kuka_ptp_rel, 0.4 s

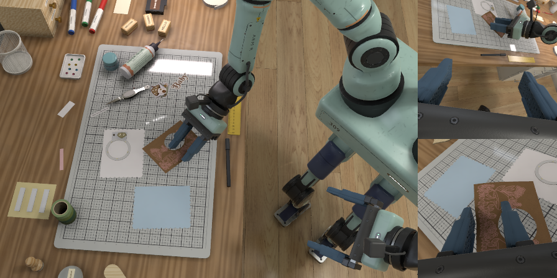R joints 40 22 15 132 158 35 -18, 397 -315 819, 80 3 -60, 3 -100 0, 38. L joints -3 6 -1 118 49 49 91, 338 39 1011, 17 -81 -56, -84 -41 35, 94. Torso joints 288. Camera 661 51 1771, -31 -32 -89, -75 66 3

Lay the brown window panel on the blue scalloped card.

R: PTP_REL {A1 -26.73, A2 1.01, A3 -26.29, A4 0.51, A5 2.80, A6 4.60, A7 10.15}
R: GRIP(37.9)
